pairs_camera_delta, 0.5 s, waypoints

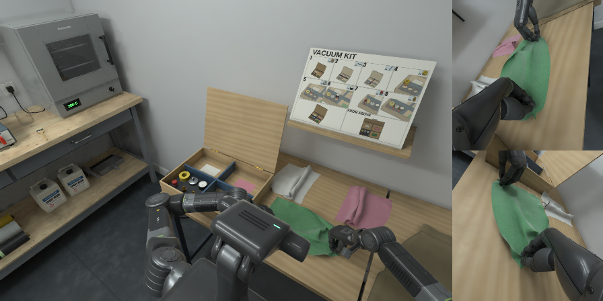R 411 373 940, 6 80 60, -44 -52 73, 0, tips 15 39 125, 22 52 126, 4 51 126, -12 47 121, -28 49 110. L 159 329 1023, 6 79 61, -98 14 -10, 0, tips 15 -46 124, 23 -51 126, 4 -45 125, -13 -47 121, -27 -49 109. Base. Camera 903, -6 -80 -60

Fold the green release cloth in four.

R: position x=+1 y=+3 z=+1 rotation rx=-0.3 ry=+0.0 rz=+0.1 thumb thumb_x=+4 thumb_y=+35 thumb_z=-18 index index_x=-3 index_y=-22 index_z=-10 middle middle_x=+1 middle_y=-10 middle_z=-5 ring ring_x=+0 ring_y=+0 ring_z=+0 little little_x=+0 little_y=+0 little_z=+0 | L: position x=+0 y=+2 z=+1 rotation rx=-0.1 ry=+0.0 rz=-0.1 thumb thumb_x=+4 thumb_y=-28 thumb_z=-15 index index_x=-5 index_y=+18 index_z=-9 middle middle_x=+0 middle_y=+7 middle_z=-4 ring ring_x=+0 ring_y=-1 ring_z=+0 little little_x=+0 little_y=+0 little_z=+0 | base forward=+0 left=+0 turn_left=+0.0
